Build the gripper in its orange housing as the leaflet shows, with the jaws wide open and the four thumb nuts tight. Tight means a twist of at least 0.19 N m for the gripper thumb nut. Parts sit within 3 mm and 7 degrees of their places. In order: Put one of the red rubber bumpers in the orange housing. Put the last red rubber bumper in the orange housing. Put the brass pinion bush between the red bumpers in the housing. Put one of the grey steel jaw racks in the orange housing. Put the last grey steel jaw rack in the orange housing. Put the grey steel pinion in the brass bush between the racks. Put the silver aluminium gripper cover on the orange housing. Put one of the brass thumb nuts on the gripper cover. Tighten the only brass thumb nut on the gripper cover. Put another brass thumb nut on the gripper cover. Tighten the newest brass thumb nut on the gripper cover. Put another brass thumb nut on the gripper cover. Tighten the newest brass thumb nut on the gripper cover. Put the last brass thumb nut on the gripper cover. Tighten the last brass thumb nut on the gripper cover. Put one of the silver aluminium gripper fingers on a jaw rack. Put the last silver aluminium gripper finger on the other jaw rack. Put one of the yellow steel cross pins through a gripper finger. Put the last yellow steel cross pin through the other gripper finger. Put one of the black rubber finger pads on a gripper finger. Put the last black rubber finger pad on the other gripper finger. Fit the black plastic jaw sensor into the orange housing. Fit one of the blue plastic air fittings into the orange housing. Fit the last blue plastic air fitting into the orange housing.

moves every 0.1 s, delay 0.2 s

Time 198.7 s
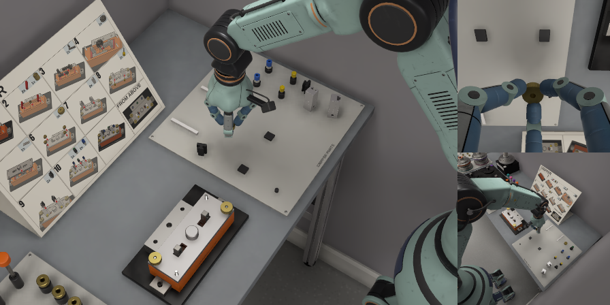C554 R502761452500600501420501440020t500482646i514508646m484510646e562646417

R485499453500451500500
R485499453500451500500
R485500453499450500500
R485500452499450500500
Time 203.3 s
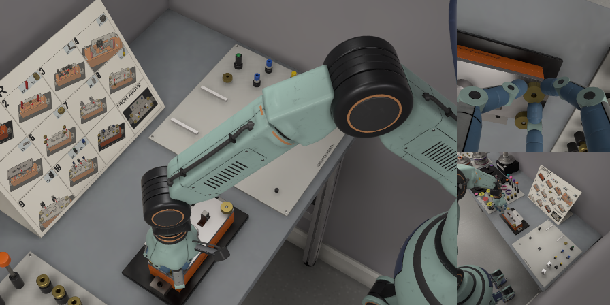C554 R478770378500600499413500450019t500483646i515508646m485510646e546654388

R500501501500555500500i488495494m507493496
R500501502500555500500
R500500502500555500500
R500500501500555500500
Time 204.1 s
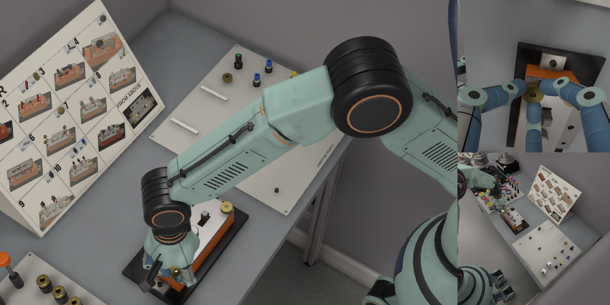C554 R478770378500600500458500591019t500482646i515508646m484509646e546654388

R501500501500555500500
R501500500500555500500
R500500500500555500500
R500500500500554500500
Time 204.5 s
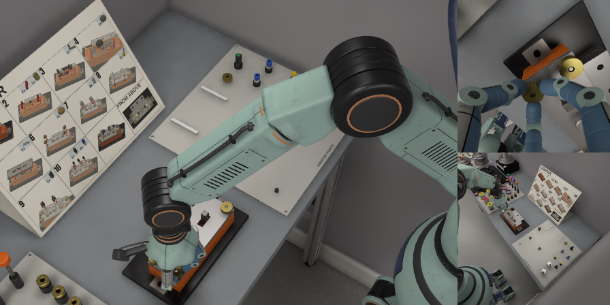C554 R478770378500600500539500592019t500482646i515508646m484509646e546654388

R500500500500545500500
R500500500500533500500
R500500500500518500500
R500500499500506500500t501506498i492497497m504495498
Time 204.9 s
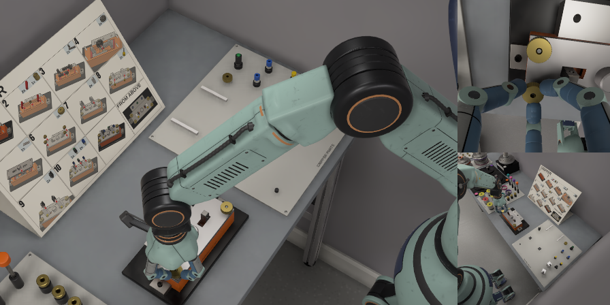C554 R478770379500600500590500543019t500482646i514508646m484509646e546654387

hold
R500500500500500500500
Rt500505498i493497497m504496498
Rt500502499i498499499m502499499
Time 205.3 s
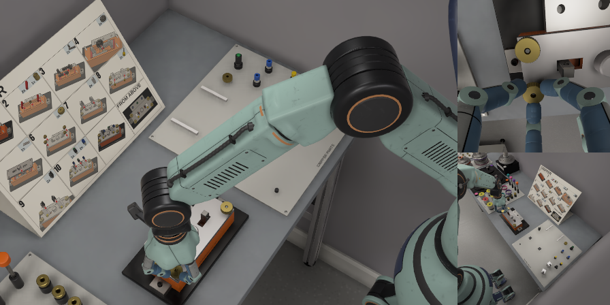C554 R478770378500600500594500534020t500482647i515509646m483509646e546654387

Rt500499500i501500500m499501500
Rt500497500i503501500m498501500
Ri502501500m498501500
hold
R500500500500498500500t500499500i502501500m501500500
R500498500500487500500m501500500
R500496500500474500500m500499500
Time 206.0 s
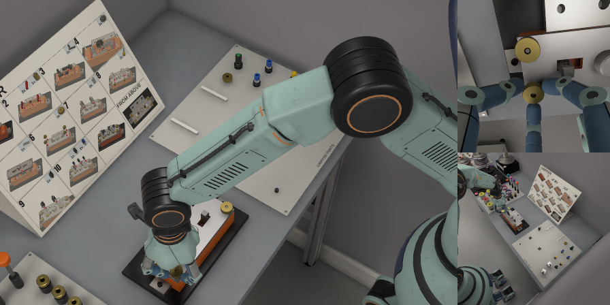C554 R478770378500600500594500534026t500479647i517510647m481511646e546654387

R500496500500460500500i501501500m499500500
R500498500500450500500
R500500500500446500500
R500500500500444500500
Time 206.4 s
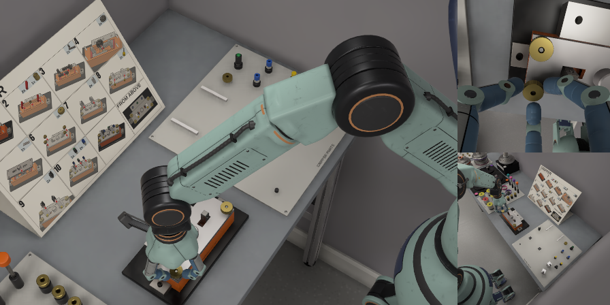C554 R478769378500600500569500572027t500479647i519511647m481511646e546653388

R500500500500445500500
R500500500500444500500
R500500500500444500500
R500500500501444500500
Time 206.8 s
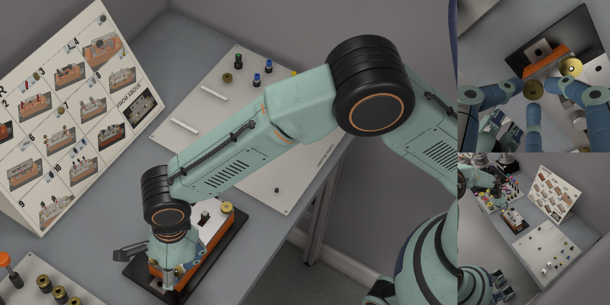C554 R478769378500600500494500600028t500479647i519511647m481511646e546653388

R500500500501445500500
R500500500500445500500
R500500500500445500500
R500500500500445500500
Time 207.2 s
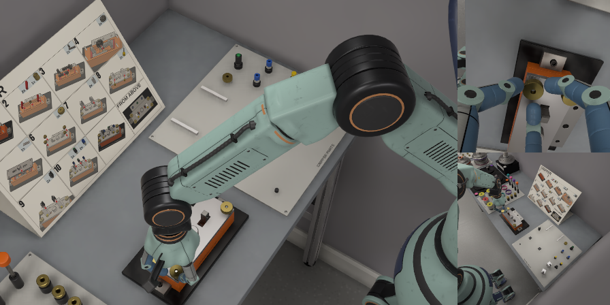C554 R478769378500600501421500562028t500479647i519511647m481511646e547653388

R500500500500445500500
R500500500500445500500
R500500500501445500500
R500500500501444500500
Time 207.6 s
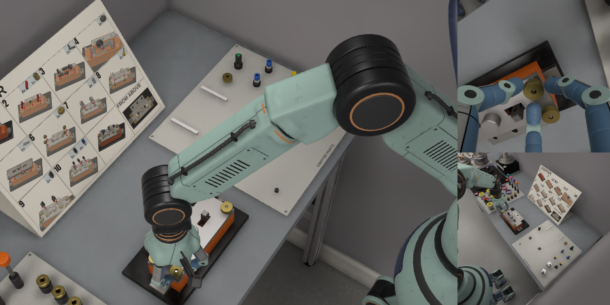C554 R478769378500600500401500483028t500479647i519511647m481511646e547653388

R500501500500445500500
R500501500500445500500
R500500500501445500500
R500499500501445500500
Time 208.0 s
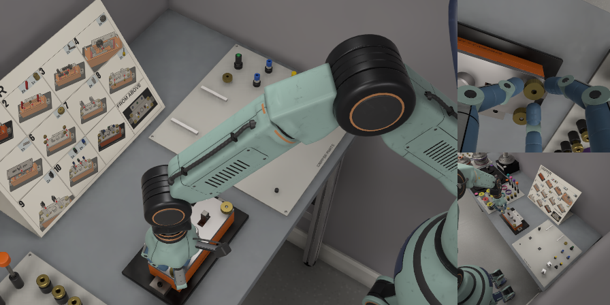C554 R478769378500600500447500415028t500479647i519511647m481511646e546653388

R500500500500444500500
R500500500500444500500
R500500500501445500500
R500500500501444500500
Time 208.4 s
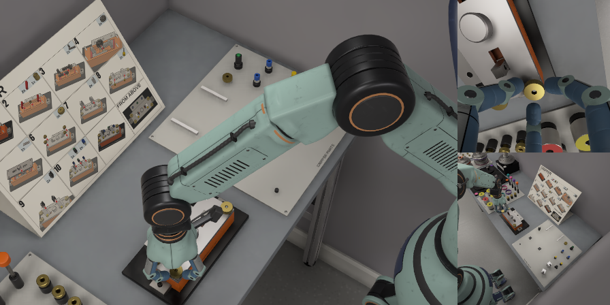C554 R478769378500600500526500403028t500479647i519511647m481511646e546653388

R500500500500445500500
R500500500500446500500
R500502500500455500500
R500504500500466500500
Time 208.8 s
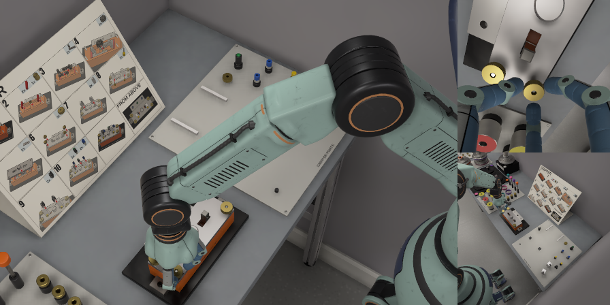C554 R478769378500600500589500455028t500479647i519511647m481511646e546654388

R500504500500481500500
R500502500500494500500
R500500500
hold
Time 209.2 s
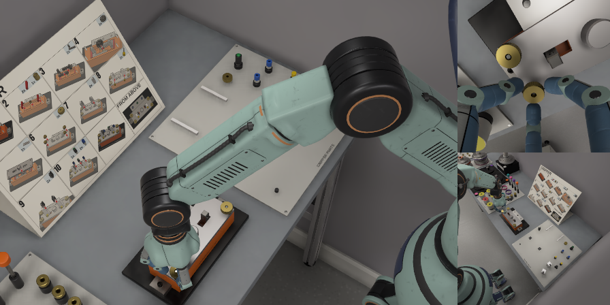C554 R478770378501600500600499495028t500479647i519511647m481511646e546654387

Rt500505500i496498500m504498500
hold
Rt500505500i496497500m504498500
Rt500500499i498499500m500501500
Rt500504498i496497498m504497498
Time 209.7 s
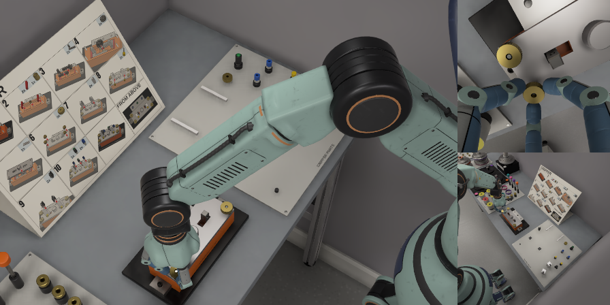C554 R478770378501600500600499495022t500482647i517510647m483510647e546654387

Rt500508497i492495496m509495496
R500500500500502500500m508495496
R500500500500513500500t500507497
R500500500500526500500
R500500500500539500500i492496496
